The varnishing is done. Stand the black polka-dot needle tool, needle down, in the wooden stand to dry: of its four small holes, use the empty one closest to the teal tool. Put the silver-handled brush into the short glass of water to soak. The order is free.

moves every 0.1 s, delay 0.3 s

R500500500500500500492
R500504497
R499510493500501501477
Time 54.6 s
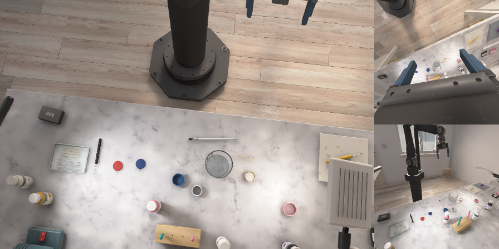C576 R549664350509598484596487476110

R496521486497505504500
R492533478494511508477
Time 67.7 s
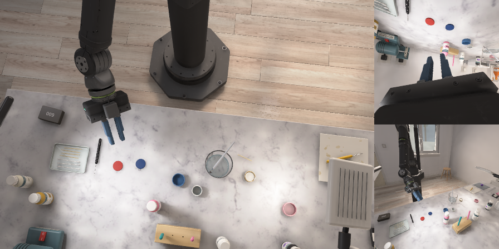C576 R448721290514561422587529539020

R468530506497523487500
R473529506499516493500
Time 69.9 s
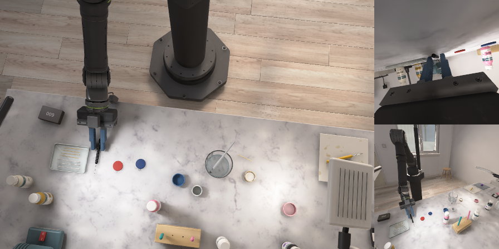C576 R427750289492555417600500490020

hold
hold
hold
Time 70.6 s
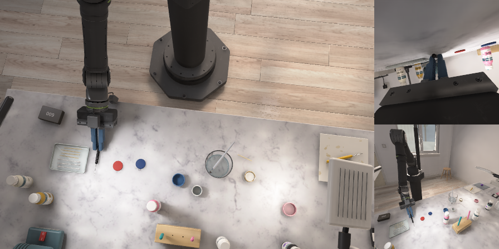C576 R427750289492555417600500490008

R500477500
R500477500
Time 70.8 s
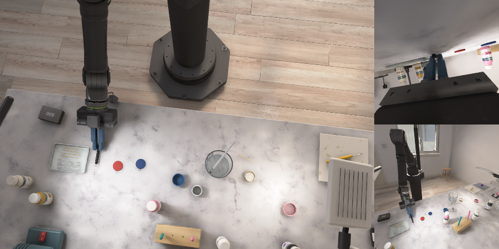C576 R427750289492555417600500490008

R500483500
R500491500
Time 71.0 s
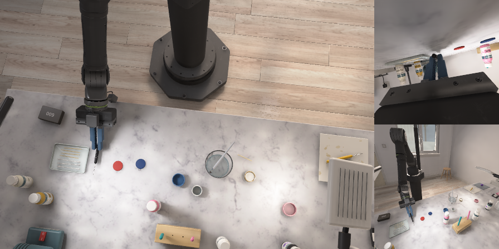C576 R427747289492555417600500490008

hold
hold
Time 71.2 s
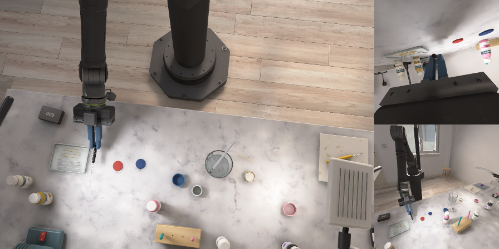C576 R427741289492555417600500490008

R500500500
R501499499
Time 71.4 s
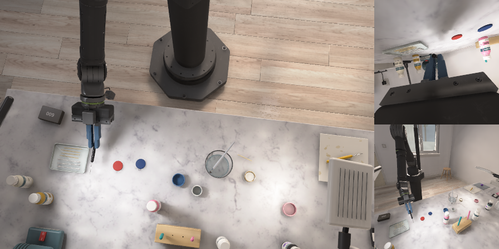C576 R427739289492555417600500490008

R506495497500499501500
R514490495499496503500
R526485491500488507500
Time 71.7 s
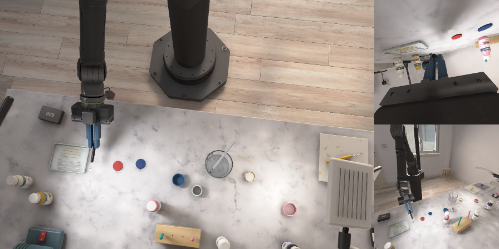C576 R427739289492555417600500490008

R536482488501480512500
R538482486501475517500
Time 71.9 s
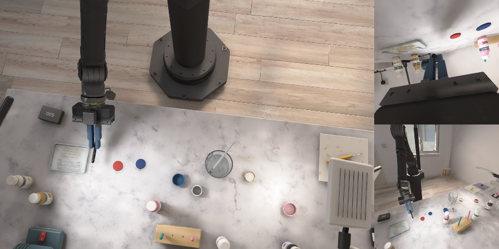C576 R430737288493554416600501493008

R535485487501473520500
R531488487501474523500
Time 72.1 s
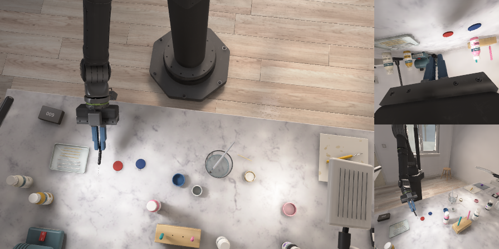C576 R435734286498554416600507502008

R529489487501475524500
R529488485500475526500
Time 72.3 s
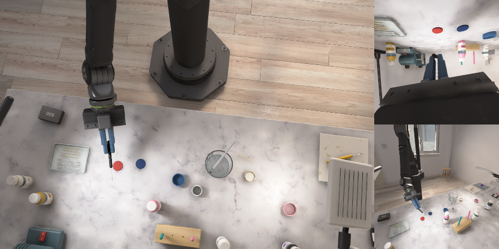C576 R445730282508556417594524525008

R527490485500476527500
R525491484500477527500
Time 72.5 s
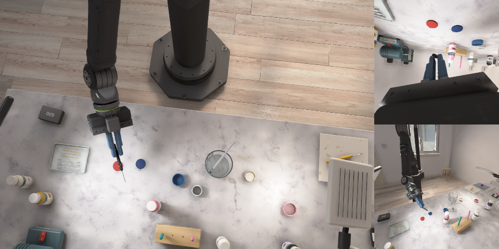C576 R451728280513558419582539541008

R523491483500478526500
R523491482499477527500
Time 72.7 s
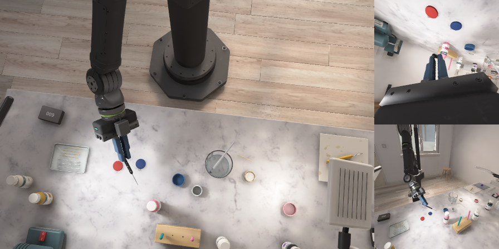C576 R457726276515561422564554554008

R522493482500477527500
R521493482500476526500
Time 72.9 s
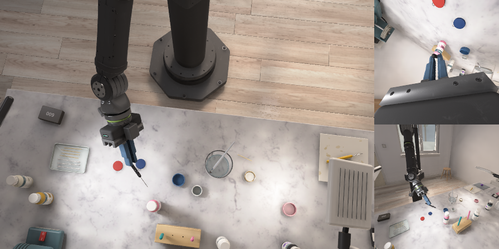C576 R460724274516563424548562561008

R519494481501477525500
R519494481501476525500
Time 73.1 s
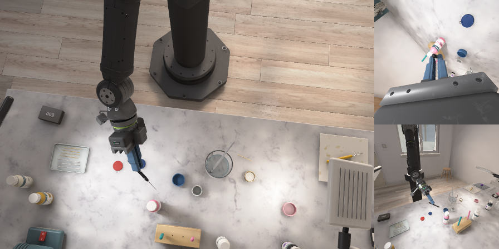C576 R465723270515566426524570567008

R518495480502476525500
R516495480503477525500
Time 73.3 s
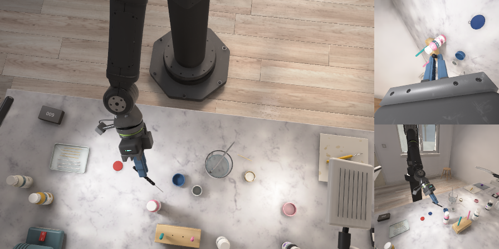C576 R470721265515570430494572569008

R515496479504477525500
R514497478504476525500
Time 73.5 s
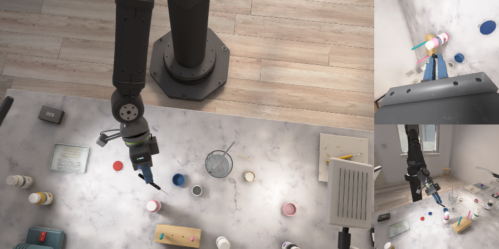C576 R474720261514573433469567567008

R513498477505476525500
R513498475506476526500
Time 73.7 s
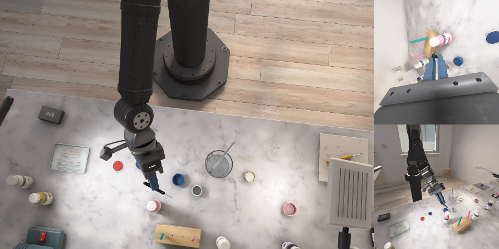C576 R477719257511577437446558561008

R512498473506477526500
R511499468505478526500
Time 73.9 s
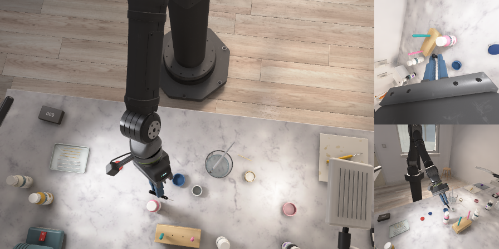C576 R480718252508581442427544552008

R510500464504481525500
R509502463501487519500
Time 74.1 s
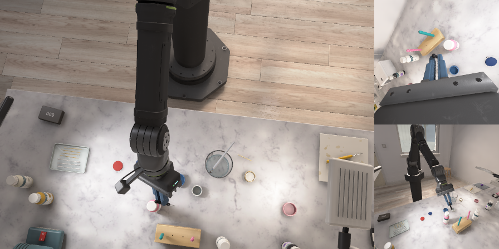C576 R483718246502584446412527540008

R508504465498492512500
R504505475497496505500
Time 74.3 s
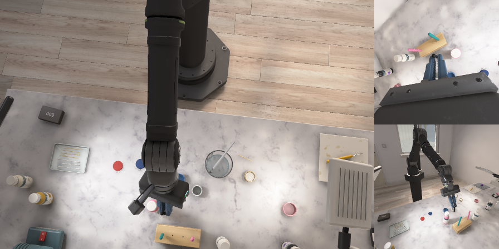C576 R484718241496586449406514530008

R502505485
R501504491
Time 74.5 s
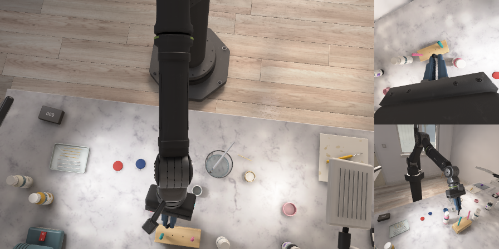C576 R486719231489585448402500521008

R501504495
R500503497499500500500
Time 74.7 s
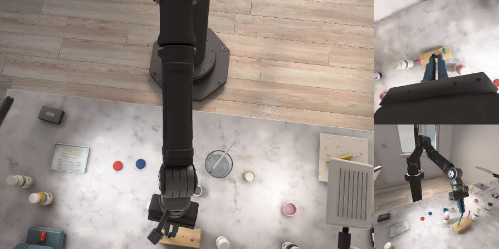C576 R487720228489584447402499519008

R500501499
hold
